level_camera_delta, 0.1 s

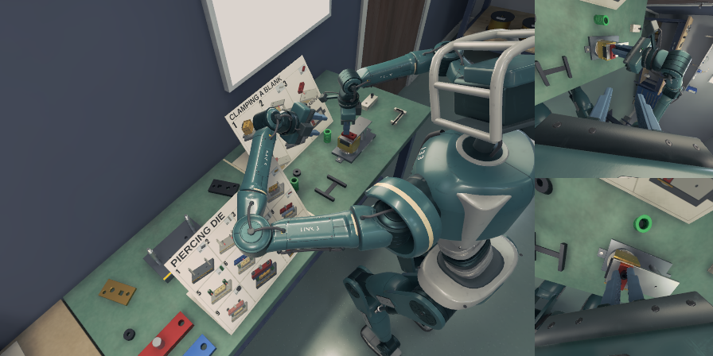R 182 883 919, 1 100 0, 11 0 99, 13. L 69 707 764, 67 57 47, 47 -82 33, 41. Base. Camera 1814, -9 77 63, 99 12 0

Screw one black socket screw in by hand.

R500500500500520500499 L500500500 B500500500
